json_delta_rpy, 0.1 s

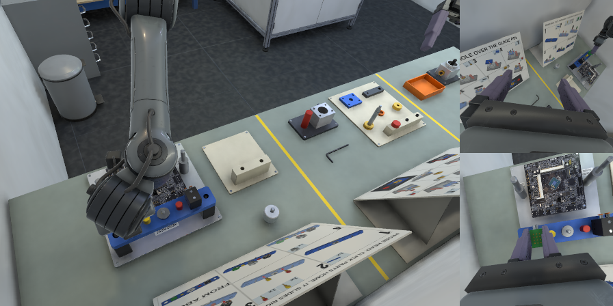R 293 -552 984, -42 7 -91, 17 99 0, 25. L 495 108 1238, 32 -68 -66, -84 -53 15, 94. Base. Camera 618 -595 1563, -45 43 -79, 62 78 7

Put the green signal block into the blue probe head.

{"right": {"position": {"x": 0.0, "y": 0.3, "z": -2.6}, "rotation": {"roll": 0.1, "pitch": -0.4, "yaw": 0.0}, "grip": 0.00}}
